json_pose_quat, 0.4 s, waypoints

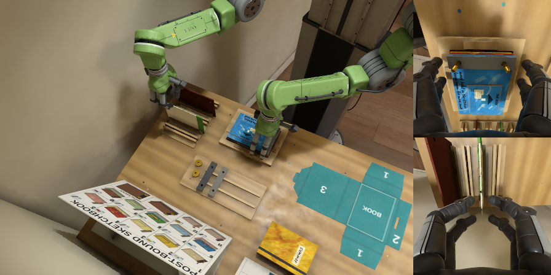R 473 -294 151, 0 0 -100, 98 21 0, 20, tips 19 -18 146, 18 18 147, -18 18 146, -18 -18 147. L 340 16 43, 0 0 -100, 98 21 0, 126, tips 18 71 147, 18 -72 147, -18 -72 147, -18 72 147. Base. Camera 779 252 1014, -28 -36 -89, -66 75 -9
{"right": {"position": [0.473, -0.294, 0.151], "rotation": [0.001, -0.628, -0.778, -0.002], "gripper": 0.020, "thumb": [0.019, -0.018, 0.146], "index": [0.018, 0.018, 0.147], "middle": [-0.018, 0.018, 0.146], "ring": [-0.018, -0.018, 0.147]}, "left": {"position": [0.340, 0.016, 0.043], "rotation": [0.001, -0.630, -0.777, 0.002], "gripper": 0.126, "thumb": [0.018, 0.071, 0.147], "index": [0.018, -0.072, 0.147], "middle": [-0.018, -0.072, 0.147], "ring": [-0.018, 0.072, 0.147]}, "base": [0.000, 0.000, 0.000]}

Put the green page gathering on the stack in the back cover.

{"right": {"position": [0.473, -0.294, 0.143], "gripper": 0.008, "thumb": [0.019, -0.015, 0.145], "index": [0.018, 0.012, 0.144], "middle": [-0.018, 0.014, 0.145], "ring": [-0.018, -0.011, 0.144]}, "left": {"position": [0.341, 0.015, 0.052], "thumb": [0.018, 0.074, 0.147], "index": [0.018, -0.074, 0.147], "middle": [-0.018, -0.073, 0.146], "ring": [-0.018, 0.074, 0.146]}}
